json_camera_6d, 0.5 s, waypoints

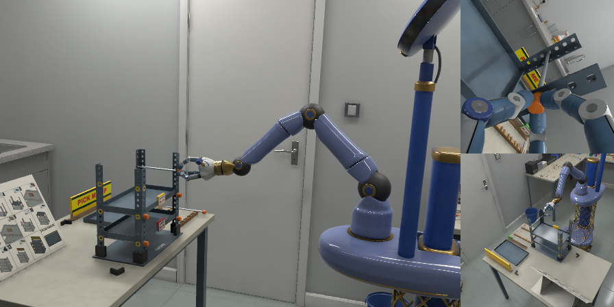R -194 69 1941, -94 8 33, 20 -64 74, 11, tips 0 -13 146, 10 6 145, -13 8 147. Base. Camera 738, 3 -98 -20
{"arm": {"position": [-0.194, 0.069, 1.941], "rotation": [-0.271, -0.760, -0.590, 0.202, -0.645, 0.737], "gripper": 0.011, "thumb": [0.000, -0.013, 0.146], "index": [0.010, 0.006, 0.145], "middle": [-0.013, 0.008, 0.147]}, "base": [0.000, 0.000, 0.000]}

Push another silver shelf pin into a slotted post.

{"arm": {"position": [-0.199, 0.068, 1.943], "rotation": [-0.271, -0.760, -0.591, 0.202, -0.645, 0.737], "gripper": 0.000, "thumb": [-0.002, 0.000, 0.139], "index": [0.002, 0.002, 0.141], "middle": [0.003, -0.006, 0.134]}, "base": [0.000, 0.000, 0.000]}
